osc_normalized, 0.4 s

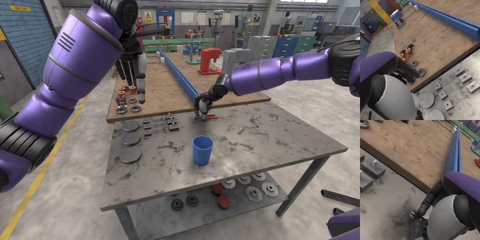R 976 -381 17, 0 7 -100, 100 4 0, 3, tips 30 60 195, 31 103 197, 11 76 116, -17 71 104, -37 71 94. L 827 -12 328, 0 0 -100, -100 0 0, 168, tips 26 19 216, 37 -182 218, 7 -183 219, -22 -184 213, -49 -181 180. Camera 146 -22 601, 80 -21 -56, -25 -97 0

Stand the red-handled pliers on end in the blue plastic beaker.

[-0.096, -0.024, 0.421, 0.388, -0.014, 0.102, 1.00, 0.000, 0.000, 0.000, 0.000, 0.000, 0.000, 0.000, 0.014, -0.027, -0.006, 0.011, -0.025, -0.004, 0.015, -0.019, 0.000, 0.000, 0.000, 0.000, 0.000, 0.000, -1.00, 0.000, 0.000, 0.000, 0.000, 0.000, 0.000, 0.000, 0.000, 0.000, 0.000, 0.000, 0.000, 0.000, 0.000, 0.000]
